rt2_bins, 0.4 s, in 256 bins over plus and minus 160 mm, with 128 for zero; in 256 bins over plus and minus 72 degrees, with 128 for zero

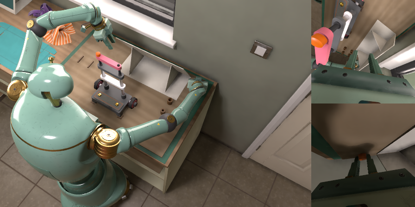R 775 -359 829, 72 26 -64, -34 94 0, 21. L 532 56 1146, 10 -32 -94, 94 34 -2, 34. Base. Camera -167 -631 2248, 41 25 -88, 52 -85 0

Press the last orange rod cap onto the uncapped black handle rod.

0 128 128 148 128 128 128 255 128 128 128 128 128 128 177 128 128 128
